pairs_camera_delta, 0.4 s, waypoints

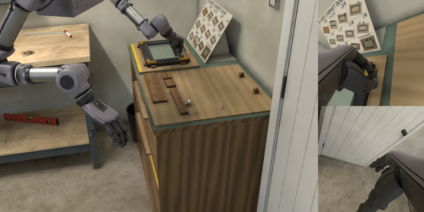R -163 102 1164, 0 90 43, 96 13 -26, 96, tips 15 -12 123, 26 105 124, 5 106 125, -16 106 122, -40 102 103. L 99 -280 1919, 6 86 51, -69 41 -60, 0, tips 15 -37 124, 21 -54 125, 5 -44 68, -12 -41 61, -27 -39 55. Base. Camera 843, -4 -86 -51

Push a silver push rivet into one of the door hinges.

R: position x=+0 y=+0 z=+0 thumb thumb_x=+0 thumb_y=+0 thumb_z=+0 index index_x=+0 index_y=+0 index_z=+0 | L: position x=+13 y=-25 z=+50 rotation rx=-0.4 ry=-15.8 rz=-9.3 thumb thumb_x=+1 thumb_y=-4 thumb_z=-1 index index_x=+0 index_y=+4 index_z=-2 middle middle_x=+0 middle_y=+0 middle_z=+0 ring ring_x=+0 ring_y=+0 ring_z=+0 little little_x=+0 little_y=+0 little_z=+0 | base forward=+0 left=+0 turn_left=+0.0
